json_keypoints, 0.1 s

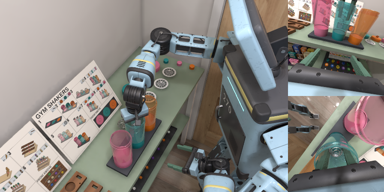R 467 -96 144, 0 0 -100, 95 32 0, 43. L 299 31 61, 78 -54 -31, -57 -82 0, 96. Base. Camera 500 602 1106, -7 -67 -74, -99 11 0
{"right": {"points": [467.5, -95.9, 264.1, 437.3, -105.8, 144.2, 497.0, -85.8, 144.0]}, "left": {"points": [205.2, 95.8, 98.0, 265.8, -17.0, 61.0, 332.0, 78.5, 60.7]}, "base": [0.0, 0.0, 0.000]}

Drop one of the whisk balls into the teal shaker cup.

{"right": {"points": [467.2, -97.0, 244.4, 437.8, -106.6, 124.4, 496.3, -87.0, 124.4]}, "base": [0.0, 0.1, 0.000]}
